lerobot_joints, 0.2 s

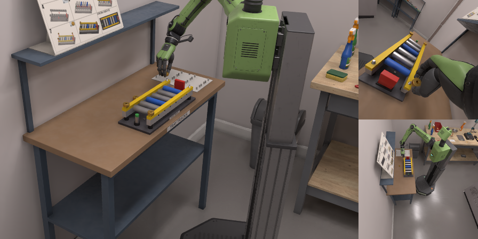R joints -54 112 90 39 58, 399 -402 106, 1 4 -100, 41 91 4, 21, tips 15 27 124, 23 64 126, 7 63 126, -10 43 56. Torso joints 790. Base. Camera 129 1562 964, 8 -87 -49, -99 -13 5
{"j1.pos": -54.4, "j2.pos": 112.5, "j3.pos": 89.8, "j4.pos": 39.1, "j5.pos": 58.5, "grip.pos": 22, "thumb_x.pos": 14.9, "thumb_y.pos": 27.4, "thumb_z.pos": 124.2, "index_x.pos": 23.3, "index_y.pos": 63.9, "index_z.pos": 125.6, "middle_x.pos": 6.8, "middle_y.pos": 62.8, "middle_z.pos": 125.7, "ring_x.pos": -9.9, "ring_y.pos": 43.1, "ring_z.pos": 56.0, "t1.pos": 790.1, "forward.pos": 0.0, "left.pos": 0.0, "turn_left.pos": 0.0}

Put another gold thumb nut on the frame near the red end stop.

{"j1.pos": -54.2, "j2.pos": 110.6, "j3.pos": 92.3, "j4.pos": 35.4, "j5.pos": 59.9, "grip.pos": 6, "thumb_x.pos": 15.9, "thumb_y.pos": 36.6, "thumb_z.pos": 122.1, "index_x.pos": 22.8, "index_y.pos": 57.5, "index_z.pos": 123.9, "middle_x.pos": 6.2, "middle_y.pos": 59.5, "middle_z.pos": 124.1, "ring_x.pos": -9.9, "ring_y.pos": 43.2, "ring_z.pos": 56.1, "t1.pos": 790.2, "forward.pos": 0.0, "left.pos": 0.0, "turn_left.pos": 0.0}
